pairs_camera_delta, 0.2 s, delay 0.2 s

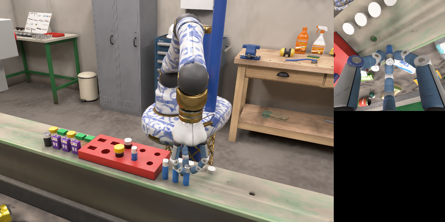R 55 154 723, -2 91 41, 13 41 -90, 16, tips 0 -16 146, 15 8 146, -14 7 146. Base. Camera 492, 2 -91 -40

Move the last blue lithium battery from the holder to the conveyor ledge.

position x=-1 y=-4 z=-2 grip=+12 thumb thumb_x=+0 thumb_y=-6 thumb_z=+0 index index_x=+5 index_y=+3 index_z=+0 middle middle_x=-5 middle_y=+3 middle_z=+0 | base forward=+0 left=+0 turn_left=+0.0
